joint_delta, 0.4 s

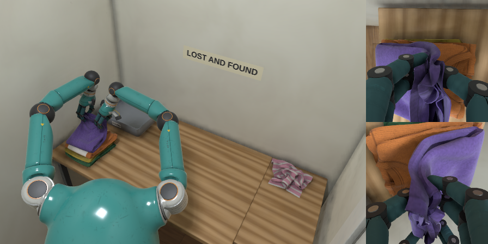R joints 136 30 -80 60 119 -75 -89, 575 140 960, -1 43 -90, -85 47 23, 1, tips 0 -11 145, 12 7 145, -12 7 148. L joints 143 49 -106 55 -71 104 0, 629 237 961, -10 30 -95, 85 -47 -23, 4, tips 0 14 146, 12 -6 147, -12 -8 148. Torso joints 330. Base. Camera -528 -243 1885, 78 -2 -63, 0 -100 4

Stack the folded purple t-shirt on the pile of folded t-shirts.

R477496499492491508485499t500522488i500486493m500480490 L485478478479511480492496t500488495i500511495m500510495 B500500500
